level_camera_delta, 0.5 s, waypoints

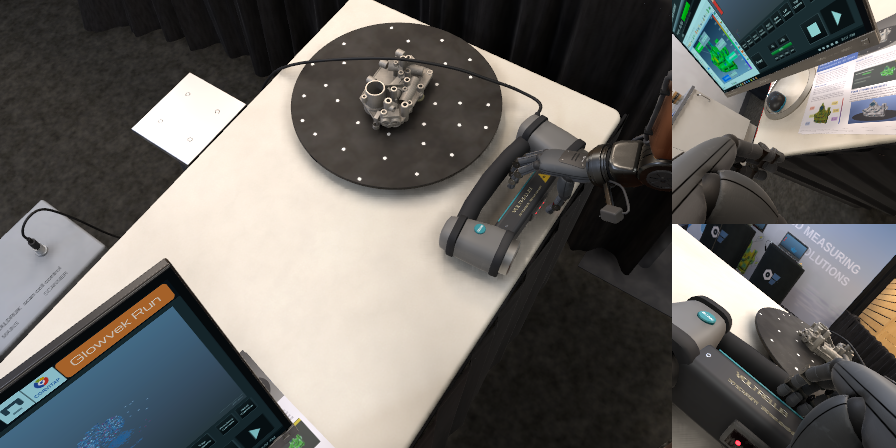R 250 900 530, -31 95 -7, -77 -21 61, 59, tips 13 3 104, 18 75 105, 3 75 105, -11 74 102. L 30 802 -35, 0 100 0, 99 0 15, 81, tips 13 10 103, 18 -89 104, 3 -89 105, -11 -90 102. Camera 1715, -7 88 48, 100 8 0

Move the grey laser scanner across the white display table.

R527421507500500500499t500501500i500499500m500500500r500500500 L500500500
